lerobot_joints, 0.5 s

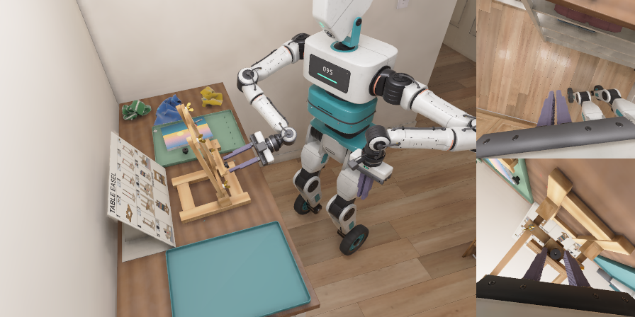R joints 83 4 -115 92 11 -102 -94, 611 -51 130, 93 -30 -21, 15 83 -53, 43. L joints 85 86 -83 127 91 -92 45, 331 366 109, 0 0 -100, 5 -100 0, 6. Torso joints 384. Base. Camera 1069 767 1042, -38 -62 -69, -80 59 -9
{"right_j1.pos": 83.2, "right_j2.pos": 4.0, "right_j3.pos": -114.6, "right_j4.pos": 92.0, "right_j5.pos": 11.3, "right_j6.pos": -101.9, "right_j7.pos": -94.3, "right_grip.pos": 34, "left_j1.pos": 85.4, "left_j2.pos": 85.7, "left_j3.pos": -83.2, "left_j4.pos": 127.2, "left_j5.pos": 91.0, "left_j6.pos": -92.0, "left_j7.pos": 44.6, "left_grip.pos": 5, "t1.pos": 383.9, "forward.pos": 0.0, "left.pos": 0.0, "turn_left.pos": 0.0}

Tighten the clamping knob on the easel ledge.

{"right_j1.pos": 89.9, "right_j2.pos": 1.0, "right_j3.pos": -121.3, "right_j4.pos": 92.4, "right_j5.pos": 20.3, "right_j6.pos": -100.0, "right_j7.pos": -119.5, "right_grip.pos": 34, "left_j1.pos": 85.5, "left_j2.pos": 85.7, "left_j3.pos": -82.8, "left_j4.pos": 127.0, "left_j5.pos": 91.4, "left_j6.pos": -92.4, "left_j7.pos": 44.5, "left_grip.pos": 6, "t1.pos": 381.1, "forward.pos": 0.2, "left.pos": 0.0, "turn_left.pos": 0.0}
